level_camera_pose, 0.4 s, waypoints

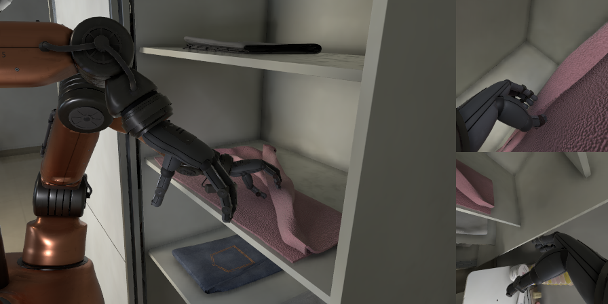R -40 210 430, 0 100 0, 98 0 -19, 81, tips 13 -10 103, 18 89 104, 3 90 105, -11 90 102. L 119 360 830, 64 76 4, -76 64 -4, 30, tips 13 -18 104, 18 -61 105, 4 -61 105, -11 -62 102. Camera 1373, 1 30 95, 100 -3 0
R490553357500600500598500481081t500500500i500500500m500500500r500500500 L530590457564576504424564496030t500500500i500500500m500500500r500500500

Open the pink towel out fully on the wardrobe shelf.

L531590457564577504424564496030t500499500i500501500r500504500
